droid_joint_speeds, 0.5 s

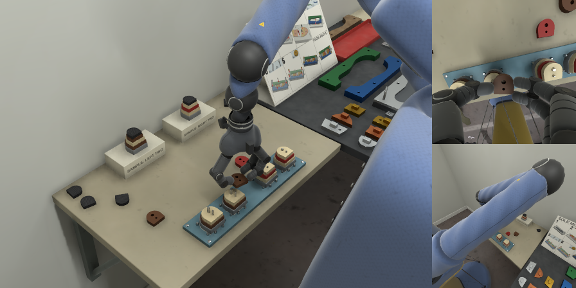R joints 116 21 -116 135 -63 7 -57, 500 -40 87, 0 -2 -100, -23 -97 2, 33, tips 0 -29 159, 15 26 160, -15 26 161. Torso joints 630. Base. Camera -119 675 967, 55 -55 -63, -71 -71 1

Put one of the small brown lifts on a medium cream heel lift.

[-0.01, -0.09, 0.02, -0.01, 0.02, -0.03, -0.30, 0.88, 0.000, 0.000, 0.000, 0.000, 0.000, 0.000, 0.000, 0.000, 0.000, -0.002, 0.000, 0.000, 0.000]
